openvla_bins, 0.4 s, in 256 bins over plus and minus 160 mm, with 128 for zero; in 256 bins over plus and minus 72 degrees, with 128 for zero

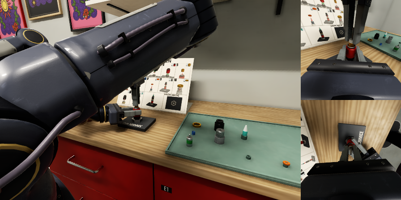R -58 9 633, 2 96 29, -25 28 -93, 15. L -57 47 645, 92 -5 39, 39 25 -89, 29. Base. Camera 288, -3 -96 -29

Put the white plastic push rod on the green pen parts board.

128 122 127 128 128 128 30 128 128 128 128 128 128 0 128 128 128
